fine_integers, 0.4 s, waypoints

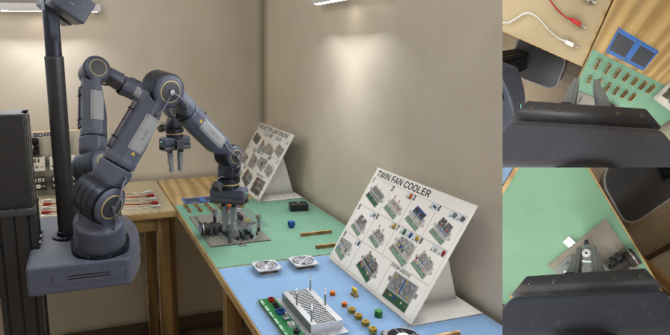R 455 -74 63, 0 0 -100, -83 56 0, 16. L 365 366 161, 0 0 -100, 94 34 0, 27. Base. Camera 29 -1672 605, 29 93 -21, 95 -30 0
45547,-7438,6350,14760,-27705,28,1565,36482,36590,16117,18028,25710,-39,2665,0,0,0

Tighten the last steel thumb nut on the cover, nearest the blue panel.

45532,-7377,6282,766,-31396,66,34,36485,36591,16111,18030,25714,-22,2665,1,5,1
